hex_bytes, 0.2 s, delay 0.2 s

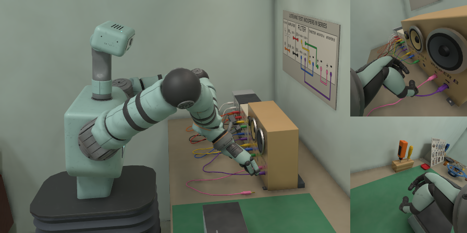R 181 568 1064, 38 89 26, 47 6 -88, 12, tips 14 23 90, 14 56 92, 5 37 62. L 181 634 1349, 50 87 1, -3 3 -100, 12, tips 14 -22 91, 15 -56 91, 5 -37 62. Base. Camera 1562, -3 33 94, 100 9 0

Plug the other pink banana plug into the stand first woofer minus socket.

7FD8037FE800800800DAB8008008008008008008008008006B596B9007F49007DBDA2800800800800800800800800800800800800
